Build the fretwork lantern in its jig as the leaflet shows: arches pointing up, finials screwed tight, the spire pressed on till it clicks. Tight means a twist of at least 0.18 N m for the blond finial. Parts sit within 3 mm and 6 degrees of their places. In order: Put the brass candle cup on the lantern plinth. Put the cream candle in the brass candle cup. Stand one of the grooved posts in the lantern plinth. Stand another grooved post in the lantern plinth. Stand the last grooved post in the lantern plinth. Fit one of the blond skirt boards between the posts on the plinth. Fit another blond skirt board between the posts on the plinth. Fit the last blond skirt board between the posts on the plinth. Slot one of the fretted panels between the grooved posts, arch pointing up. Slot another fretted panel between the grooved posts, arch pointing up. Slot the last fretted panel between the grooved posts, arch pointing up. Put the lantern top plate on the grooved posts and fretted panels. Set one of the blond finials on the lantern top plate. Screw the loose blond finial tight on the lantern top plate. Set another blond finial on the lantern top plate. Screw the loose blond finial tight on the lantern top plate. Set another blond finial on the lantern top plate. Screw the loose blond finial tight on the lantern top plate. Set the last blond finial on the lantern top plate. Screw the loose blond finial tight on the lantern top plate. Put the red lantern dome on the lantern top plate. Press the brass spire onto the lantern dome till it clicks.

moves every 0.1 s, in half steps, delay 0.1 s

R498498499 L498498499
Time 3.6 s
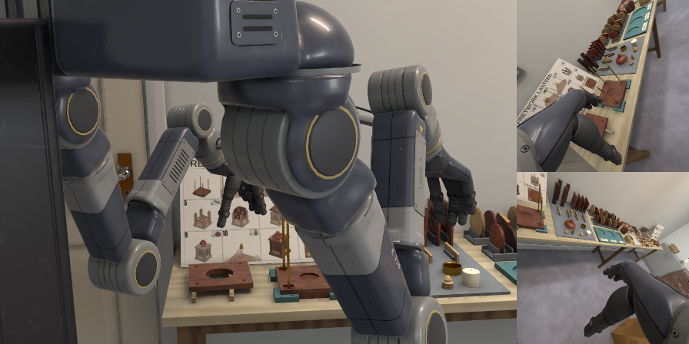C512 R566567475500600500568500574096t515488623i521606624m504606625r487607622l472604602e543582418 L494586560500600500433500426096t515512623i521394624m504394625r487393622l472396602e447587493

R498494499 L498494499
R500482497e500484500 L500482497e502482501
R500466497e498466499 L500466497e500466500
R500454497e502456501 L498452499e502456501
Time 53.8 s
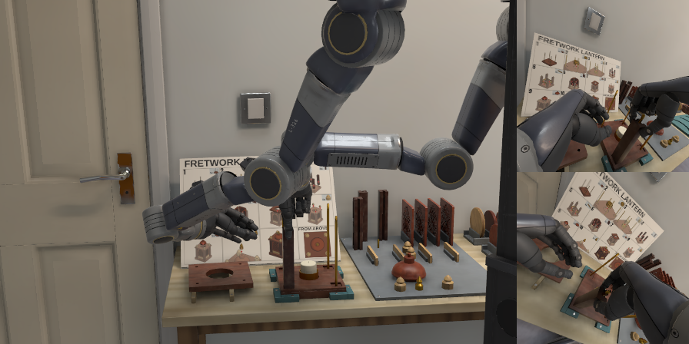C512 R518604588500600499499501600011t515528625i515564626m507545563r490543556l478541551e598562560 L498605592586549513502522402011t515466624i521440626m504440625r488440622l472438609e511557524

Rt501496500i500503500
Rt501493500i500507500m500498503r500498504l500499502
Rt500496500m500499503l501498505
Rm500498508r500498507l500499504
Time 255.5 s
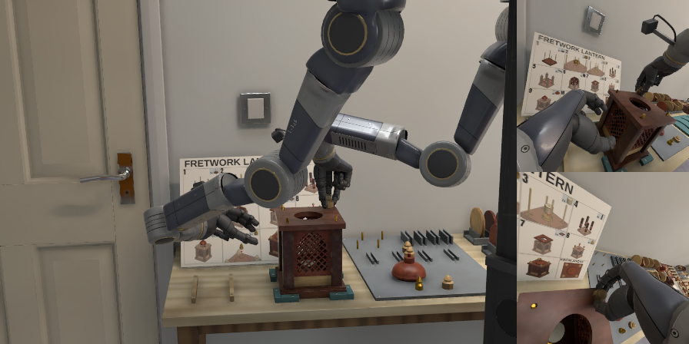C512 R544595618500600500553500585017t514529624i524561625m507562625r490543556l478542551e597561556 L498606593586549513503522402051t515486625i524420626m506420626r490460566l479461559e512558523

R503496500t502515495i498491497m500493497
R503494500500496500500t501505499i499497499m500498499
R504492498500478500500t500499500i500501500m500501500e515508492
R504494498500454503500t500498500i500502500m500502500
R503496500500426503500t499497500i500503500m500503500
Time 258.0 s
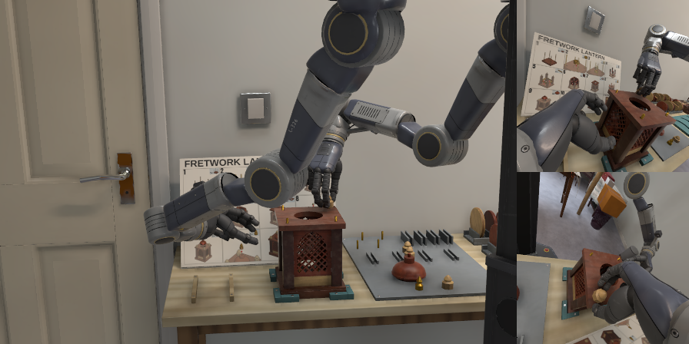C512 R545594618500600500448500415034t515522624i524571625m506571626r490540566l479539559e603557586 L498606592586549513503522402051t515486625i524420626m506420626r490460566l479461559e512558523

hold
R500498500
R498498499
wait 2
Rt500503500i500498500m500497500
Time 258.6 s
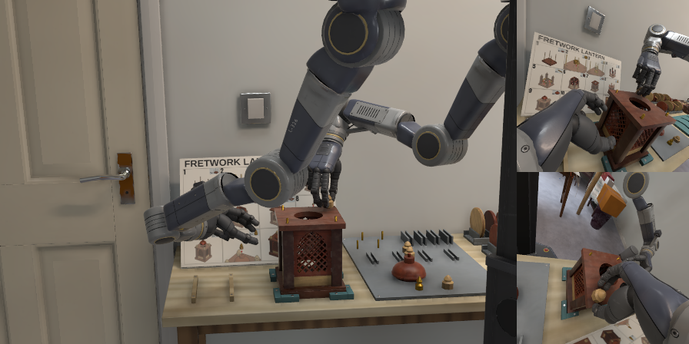C512 R544594618500600500447500415034t515522624i524571625m506571626r490540566l479539559e602557586 L498606592586549513503522402051t515486625i524420626m506420626r490460566l479461559e512558523

Rt500505500i500495500m500494500
R503500500502502501500t500505500
Rt500505500i500495500m500494500
Rt500505500i500495500m500494500
R503498500500504500500t500505500i500495500m500494500
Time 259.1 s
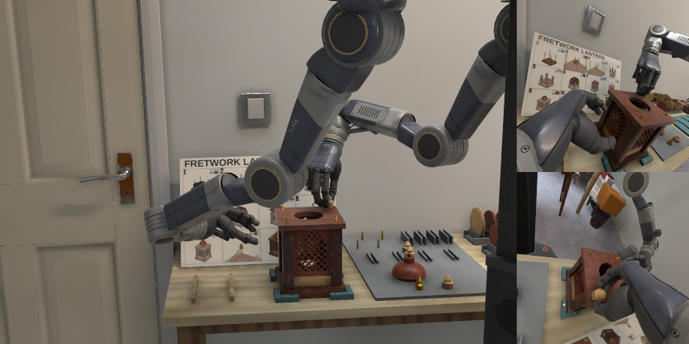C512 R544594618500600500447500415022t515528625i524566625m506564626r490540566l479539559e603557586 L498606592586549513503522402051t515486625i524420626m506420626r490460566l479461559e512558523

R503498500500518500500t501503499i500498500m500498499
R504500498500538500500t501511496i499495498m500495497r500500498l500500499
R504500498500560500500t502519493i498491496m500492495r500500497l500500497
R504498498500574500500t503521493i498490497m500491496
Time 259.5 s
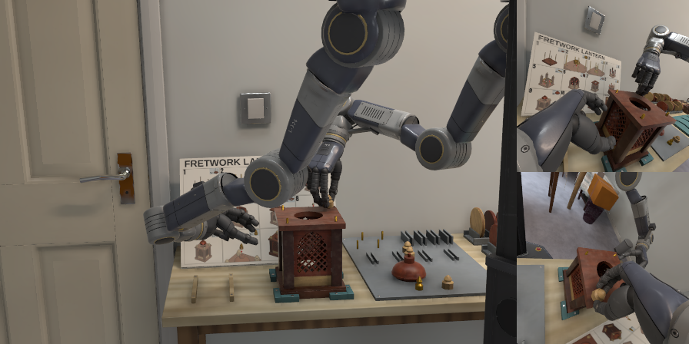C512 R544594618500600500431501428018t514530624i524564625m506562625r490540565l479540559e606561580 L498606592586549513503522402051t515486625i524420626m506420626r490460566l479461559e512558523

R504498498500580500500m500491496r500500497l501501498
R503498497502582501500t504520494i499490497r500500497l501501498
R501498498502582501500l501501498
R501500498500582500500t505520494m499490496r500500497l500500498
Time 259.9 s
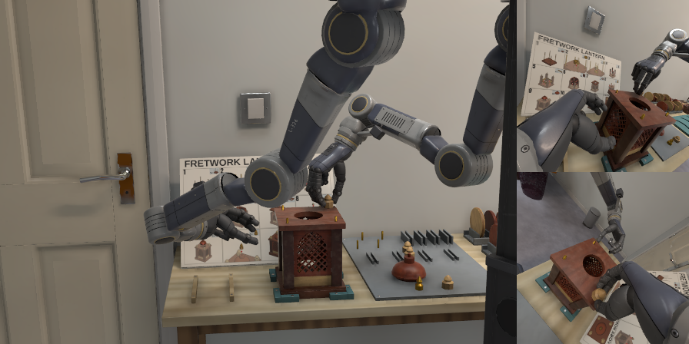C512 R544594618500600500402501480017t513531624i524564625m506562625r490540561l479540555e615567568 L498606592586549513503522402051t515486625i524420626m506420626r490460566l479461559e512558523

R501500498500582500500
R501498498502582501500t505520493r500501497l500500498
R501498498502582501500
R500500497500582500500
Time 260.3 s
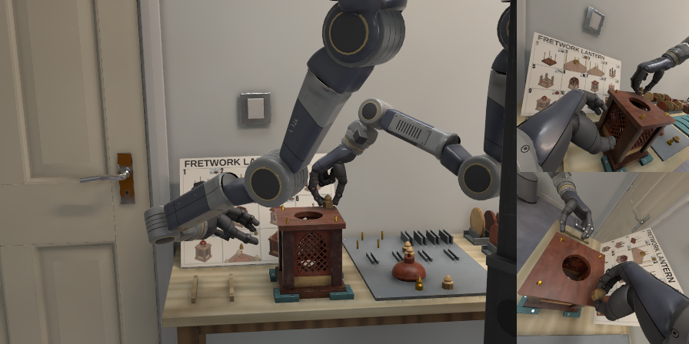C512 R545594618500600500409500541017t514531624i524564625m506561625r490541558l478541553e623570560 L498605592586549513503522402051t515486625i524420626m506420626r490460566l479461559e512558523

R500500497500582500500i498489497m500492497r500501498l500501498
R498500499502582501500e483498489
R498500499501582498500
R498500499501584498500i498490497r500502499
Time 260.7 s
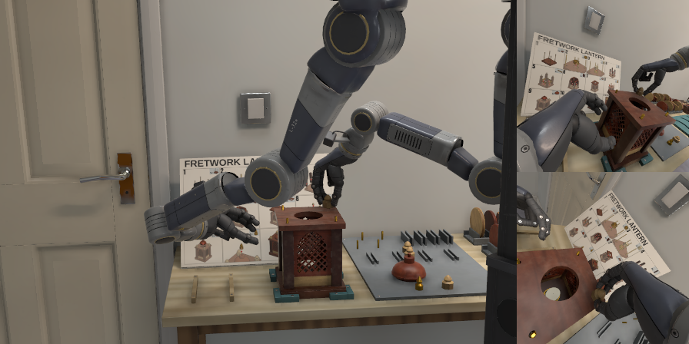C512 R545594618499600500449500586017t514530624i524563625m506561625r490542556l478542551e621570557 L498605592586549513503522402051t515486625i524420626m506420626r490460566l479461559e512558523

R498500499501584498500
R499498502500582500500
R499498502500582500500
R499500502501580498500
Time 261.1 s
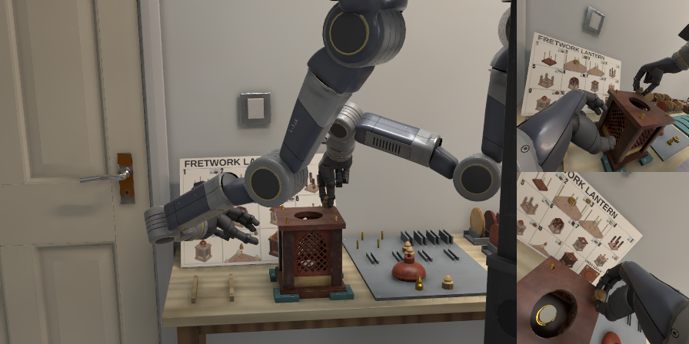C512 R545594618499600500509500600017t513530624i524563625m506560625r490543556l478542551e609567558 L498605592586549514503522402051t515486625i524420626m506420626r490460566l479461559e512558523

R499498502500568497500
R500498500498552499500t506521493m500493497
R500498500500528500500
R499498502500510500500
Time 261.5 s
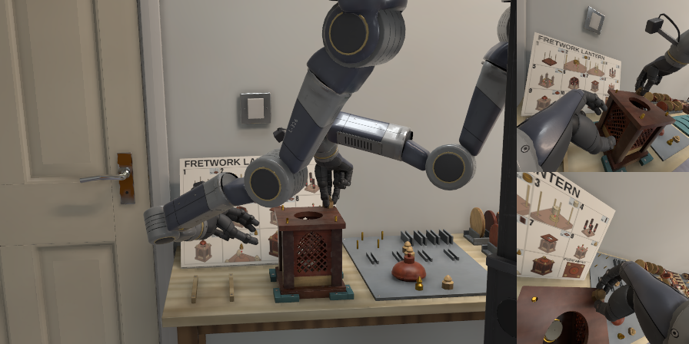C512 R544594618500600500551500586017t513530624i524563625m506561625r490543556l478542551e599562559 L498606592586549514503522402051t515486625i524420626m506420626r490460566l479461559e512558523

hold
Rt507521493
R503500500500500500500
hold
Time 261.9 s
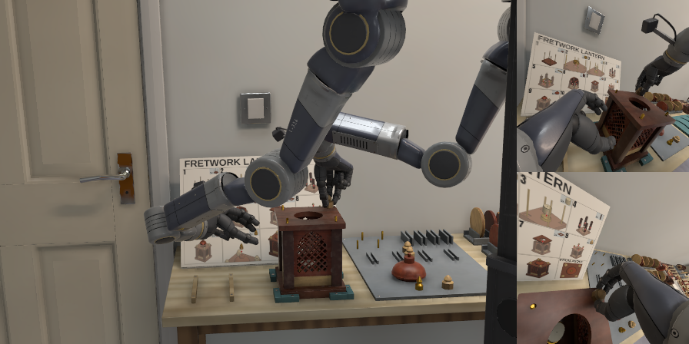C512 R544594618500600500553500585017t513530624i524563625m506561625r490543556l478542551e598562559 L498605592586549514503522402051t515486625i524420626m506420626r490460566l479461559e512558523

hold
hold
R499500502t505518494i498491497m500494497
R499500502498494499500t502508498i499496499m500498499
R499500502498476499500t500499500i500501500m500501500
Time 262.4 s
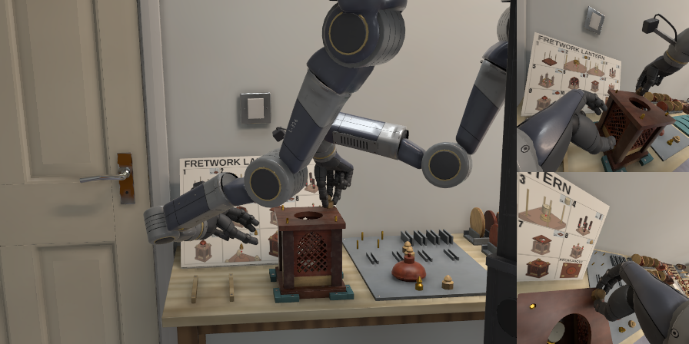C512 R544594617500600500553500585017t514530624i523563625m506561625r490543556l478542551e598562559 L498605592586549514503522402051t515486625i524420626m506420626r490460566l479461559e512558523

R499500502500454500500t500498500i500502500m500502500
R499500502500426500500t500497500i500503500m500503500
R502500501500404500500t500497500i500504500m500503500
R504500498500396500500t501494500i500505500m500507500r500498504l500499503
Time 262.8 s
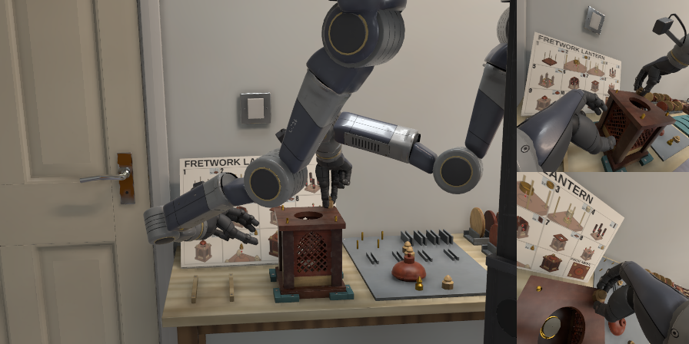C512 R544595618500600500514500599024t514526624i523566625m505564625r490543556l478542551e611567558 L498606592586549513503522402051t515486625i524420626m506420626r490460566l479461559e512558523

R505498497500396500500t501495500m501507500
R504498498500398500500t501497500r500498507l501498506
R503500500500400500500t500500501i500501500l500499503
R503500500499400502500t500501500
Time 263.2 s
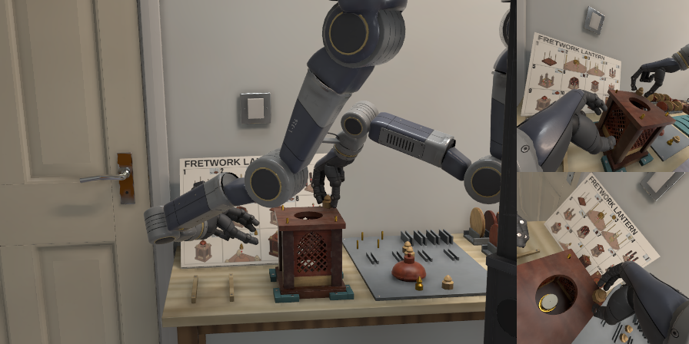C512 R544595618501600500441501581034t515521624i523571625m506571625r490541562l478540555e623570558 L498605592586549514503522402051t515486625i524420626m506420626r490460566l479461559e512558523

R501500498499400502500r500500502l500500502
R501500498499398502500r500500502
R503500500499396502500r500500502
R503498500499396502500l501500502
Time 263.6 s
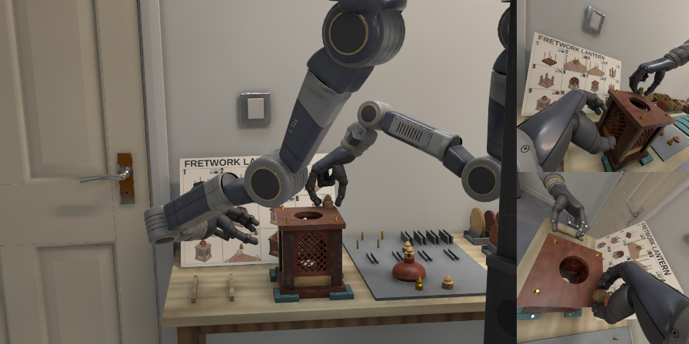C512 R544595618501600500402501518034t515522624i523571625m506571625r490540565l478539558e618569564 L498605592586549514503522402051t515486625i524420626m506420626r490460566l479461559e512558523

R503498500499396502500r500500501
R503498500500394500500
R503498500500396500500
R503496500498414499500
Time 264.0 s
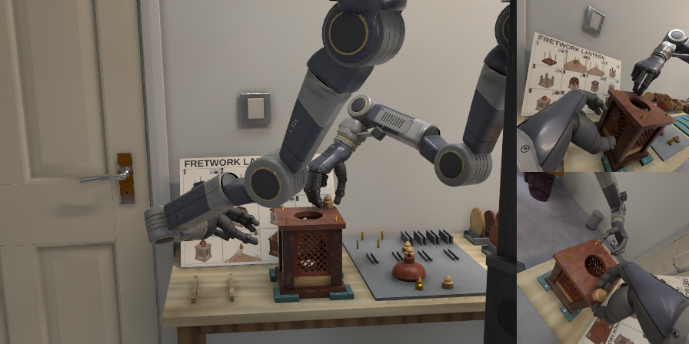C512 R544595618500600501418501443034t515522624i523571625m506571625r490540566l479539559e607562580 L498606593586549514503522402051t515486625i524420626m506420626r490460566l479461559e512558523

R503496500498436499500
R503498497499462502500
R504498498
hold
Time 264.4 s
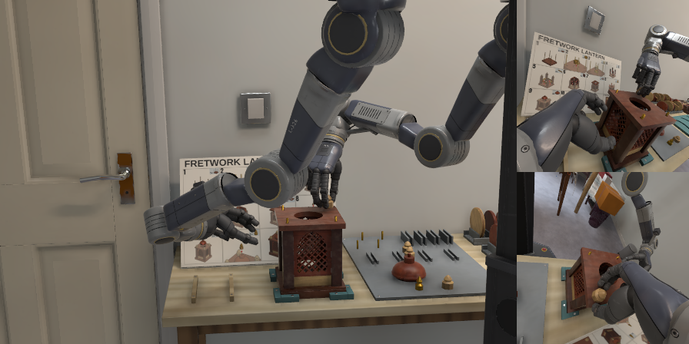C512 R544595618500600500448500415034t515522624i523571625m506571625r490541566l479539559e603557586 L498606593586549513503522402051t515486625i524420626m506420626r490460566l479461559e512558523

hold
R501500498t500502500i500498500m500498500
Rt500504500i500495500m500496500
Rt500504500m500496500
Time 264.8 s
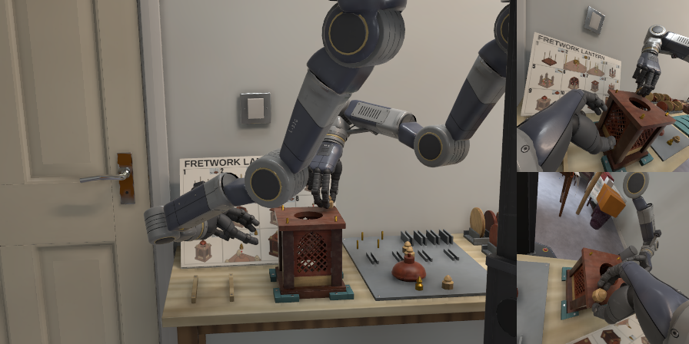C512 R544595618500600500447500415030t515524624i523569625m506570625r490541566l479539559e603557586 L498606592586549513503522402051t515486625i524420626m506420626r490460566l479461559e512558523

Rt500504500i500495500m500496500
Rt500504500i500495500m500496500
R503498500500504500500i500495500m500496500
R503500500500520500500t500499500i501500500m500496500
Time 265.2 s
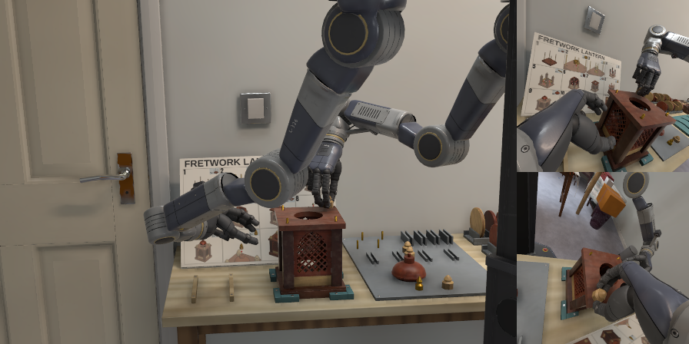C512 R544595618500600500446500416021t515528624i524564626m506564625r490541566l479539559e604557586 L498606592586549513503522402051t515486625i524420626m506420626r490460566l479461559e512558523

R501500498500538500500i500500499m500496500
R503500497500560500500t500501500i500498499m500501500
R504500498500574500500t501510498i499494499m500498499r500500499l500500499
R504498498500580500500t502519495i499490498m499494497r500500497l500500497
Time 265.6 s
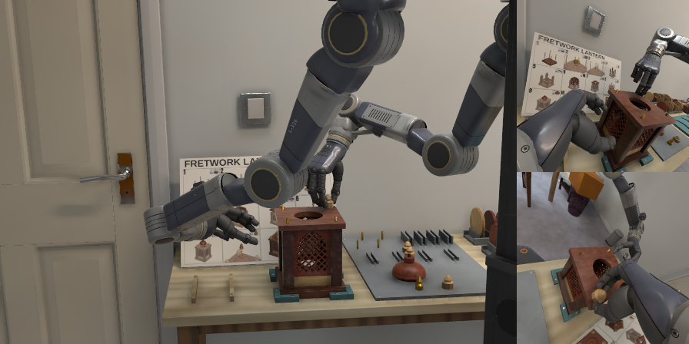C512 R544595618500600500417500445021t515528624i524563625m506564625r490541566l479539559e609563578 L498606592586549513503522402051t515486625i524420626m506420626r490460566l479461559e512558523

R503498500502582501500t502522493i498489497m499490496
R501498498502582501500t502518494i498490497r500500497l501500497
R500498500500582500500t502515495i498492497m500492496r500500497
R500498500500582500500t502517495i498491497m500491496l501501498
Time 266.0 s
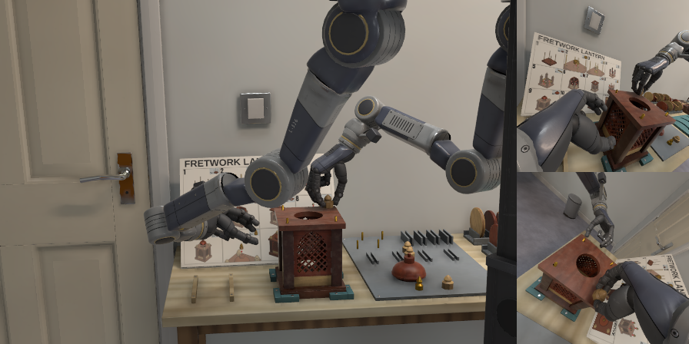C512 R544595618500600500400500503018t515529624i524562625m506563625r491540562l479540556e618569566 L498605592586549513503522402051t515486625i524420626m506420626r490460566l479461559e512558523

R503498500500582500500t502514497i499493498m500493498r500500497l500500498
R503498500500582500500t502514496m500494498l500500498
R503498500500582500500t502516495i498492497m500492497r499500497l500500498
R503498500500582500500t502518494i498491497m500491496l500501498
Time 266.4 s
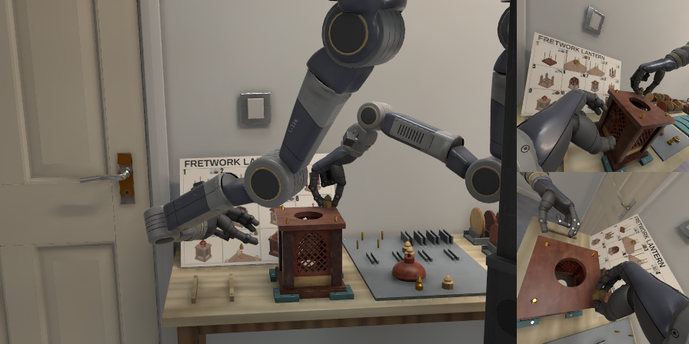C512 R544595618500600500420500560018t515529624i524562625m506563625r490540559l479540553e624570559 L498606592586549513503522402051t515486625i524420626m506420626r490460566l479461559e512558523

R503498500500584500500t503520494i498490497m500490496r500501498
R503498500500584500500l500501499
R503496500500582500500r500501499
R503498500500582500500r499501499l500501499
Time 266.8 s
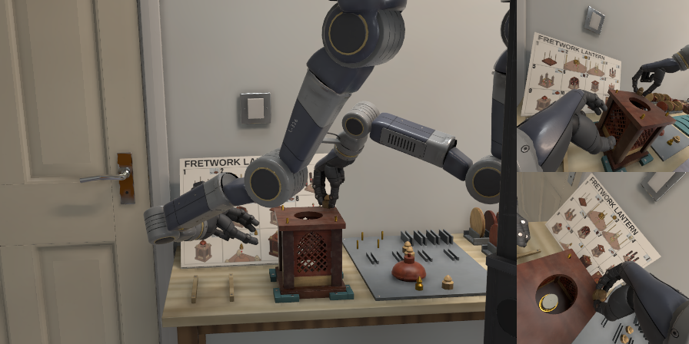C512 R544595618500600500470500595018t515530624i524562625m507563625r490541557l478541551e619570559 L498606592586549513503522402051t515486625i524420626m506420626r490460566l479461559e512558523

R503498500501584498500
R503498500501584498500
R503498500500580500500t503520493i498490496r500502499
R503498500500566500500t502517495i498491497m499492497
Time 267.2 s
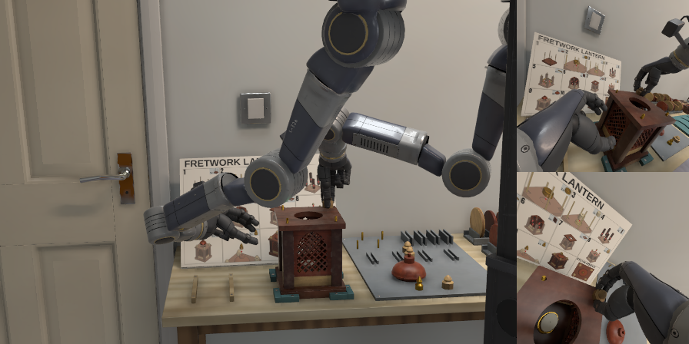C512 R544595618500600500531500595018t515529624i524561625m507563625r490542556l478542551e605565560 L498606592586549513503522402051t515486625i524420626m506420626r490460566l479461559e512558523

R501496498500550500500t502515496i498493498m499493497
R501496498500528500500t502514496
hold
hold
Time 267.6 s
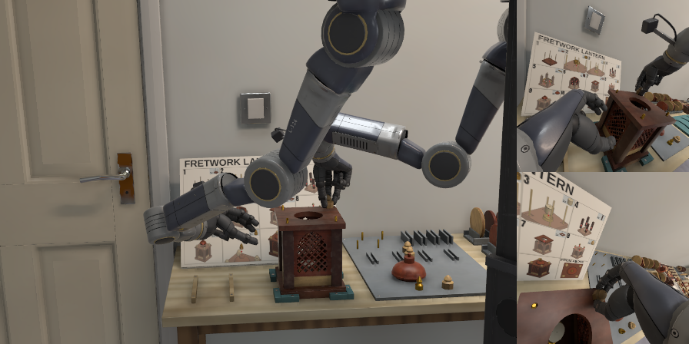C512 R544595618501600500553499585018t515529624i524562626m506563625r490543556l478542551e599562561 L498606593586549513503522402051t515486625i524420626m506420626r490460566l479461559e512558523

hold
hold
R503496500
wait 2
R504496498t501507499i499496499m500496499
R504496498499498502500t501500500i500500501m500499500
R504498498500480500500t500499500i500502500m500502500
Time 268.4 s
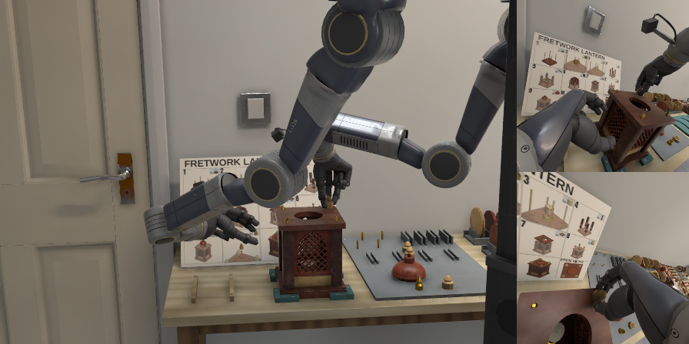C512 R544594618500600500552500586020t515528625i524563626m506564626r490543556l478542551e599562561 L498606592586549513503522402051t515486625i524420626m506420626r490460566l479461559e512558523

R504498498500456500500t500498499i500502499m500503499
R504500498500428500500t499497499i500504499m500504499
R506500500500406500500t500494500i500508500m500506500r500499502l500499501
R506500500499398502500r500496504l501497503
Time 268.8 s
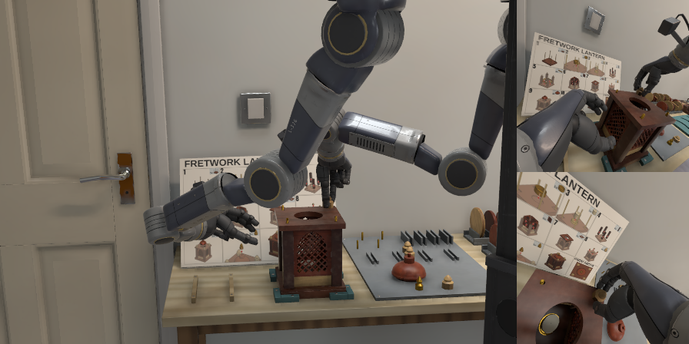C512 R544594618501600500504500600028t515525624i524568625m506569625r490543556l478542551e612568560 L498606592586549514503522402051t515486625i524420626m506420626r490460566l479461559e512558523

R503500500499396502500t500498500i500504500r500499505l500499504
R503500500502398501500r500499503l500499503
R503498500502400501500r500501504l500499505
R501498498499400502500r500500504
